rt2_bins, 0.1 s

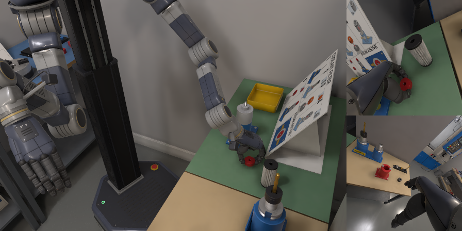R 443 -393 329, 0 0 -100, 100 0 0, 96, tips 15 -12 123, 21 106 124, 4 106 125, -13 107 122, -28 104 102. L 580 187 22, 0 0 -100, -61 -79 0, 30, tips 14 -24 124, 23 -68 125, 6 -70 125, -10 -43 56, -22 -42 51. Base. Camera 992 -455 838, -62 47 -63, 65 76 -7

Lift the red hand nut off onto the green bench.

0 128 128 128 128 128 128 0 128 128 128 128 128 128 128 128 128 128 128 128 128 128 128 128 128 129 127 128 125 170 128 131 128 128 126 128 128 126 128 128 128 128 128 128 128 128 128 128
